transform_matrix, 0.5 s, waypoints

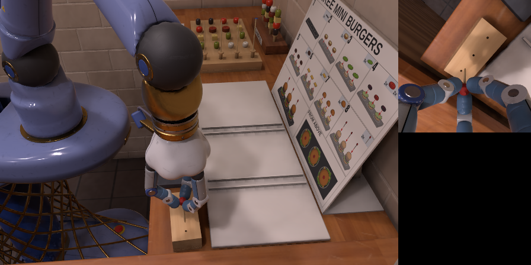R 426 -279 1008, 1 0 -100, 94 33 1, 7, tips 0 -12 146, 10 5 146, -10 6 146. Base. Camera 494 -612 1435, -9 76 -65, 99 10 -2
matrix: -0.329 0.944 0.007 0.426 0.944 0.329 0.000 -0.279 -0.003 0.007 -1.000 1.008; gripper: 0.007; thumb: 0.000 -0.012 0.146; index: 0.010 0.005 0.146; middle: -0.010 0.006 0.146
base: 0.000 0.000 0.000

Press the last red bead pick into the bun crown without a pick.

matrix: -0.330 0.944 0.004 0.398 0.944 0.330 0.001 -0.174 -0.001 0.004 -1.000 1.056; gripper: 0.000; thumb: 0.000 -0.004 0.142; index: 0.000 0.000 0.141; middle: -0.001 0.000 0.141
